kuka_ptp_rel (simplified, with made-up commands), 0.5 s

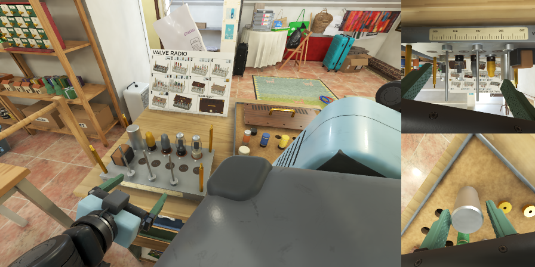R joints -50 24 93 115 83 -103 -30, -20 -639 928, 0 0 -100, 22 97 0, 56. L joints 109 14 -98 117 -156 40 -129, 411 -170 955, 33 -83 -45, 94 26 20, 110. Torso joints 404. Base. Head -55 40. Camera 163 -70 1319, 44 -63 -64, -82 -57 0

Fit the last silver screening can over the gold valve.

R: GRIP(38.3)
